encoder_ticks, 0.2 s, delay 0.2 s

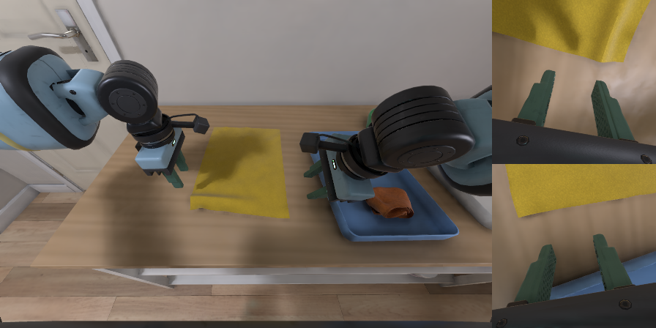R joints 134 51 -89 133 84 -78 -8, 450 -149 836, 28 20 -94, 96 -1 28, 41. L joints 137 42 -95 114 98 -87 -19, 485 162 825, 2 -4 -100, -100 0 -2, 40. Torso joints 249. Base. Head 0 49. Camera 239 0 1146, 66 0 -75, 0 -100 0
3572,2628,1039,3561,2998,1159,1958,41,3610,2524,972,3340,3161,1064,1833,40,249,0,0,2048,2048,2601

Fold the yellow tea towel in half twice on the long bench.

3583,2561,1056,3349,3111,1094,1810,41,3612,2530,993,3213,3179,1052,1703,40,248,0,0,2048,2047,2601
